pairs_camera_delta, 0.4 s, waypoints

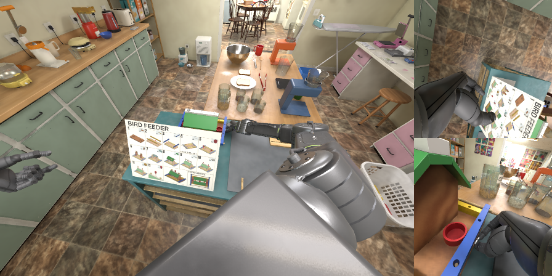R 127 -50 891, -46 47 75, 20 -77 61, 0, tips 12 30 104, 13 49 105, 6 37 58, -8 34 51, -18 34 46. L -425 62 369, 60 -30 74, 32 -76 -57, 25, tips 13 -13 105, 13 -66 106, 6 -37 62, -8 -34 56, -18 -33 50. Base. Head -35 52. Camera 685, 0 -62 -79

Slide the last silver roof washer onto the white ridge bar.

R: position x=+4 y=+0 z=-1 thumb thumb_x=+1 thumb_y=+3 thumb_z=-1 index index_x=+0 index_y=-2 index_z=+0 middle middle_x=+0 middle_y=+0 middle_z=+0 ring ring_x=+0 ring_y=+0 ring_z=+0 little little_x=+0 little_y=-1 little_z=+0 | L: position x=+0 y=+0 z=+0 grip=+1 thumb thumb_x=+0 thumb_y=+0 thumb_z=+0 index index_x=+0 index_y=+0 index_z=+0 middle middle_x=+0 middle_y=+0 middle_z=+0 ring ring_x=+0 ring_y=+0 ring_z=-1 little little_x=+0 little_y=+0 little_z=+0 | base forward=+0 left=+0 turn_left=+0.0 | head pan=+0.2 tilt=+0.0
